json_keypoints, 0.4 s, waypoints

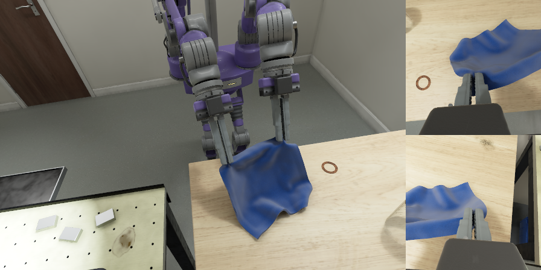R 739 -78 283, 70 10 -71, 15 -99 0, 3. L 697 64 283, 55 -1 -84, -1 -100 1, 5. Camera 1061 -115 682, -71 -1 -70, 10 99 -12
{"right": {"points": [655.6, -90.0, 368.7, 737.4, -66.2, 283.5, 740.8, -89.1, 283.4]}, "left": {"points": [630.5, 65.7, 383.5, 696.4, 51.9, 283.4, 696.7, 76.8, 283.2]}}

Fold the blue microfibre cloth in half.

{"right": {"points": [631.3, -58.3, 463.8, 724.3, -60.7, 387.4, 721.4, -81.6, 387.4]}, "left": {"points": [627.6, 92.9, 466.2, 716.5, 70.7, 387.6, 719.1, 97.5, 387.5]}}
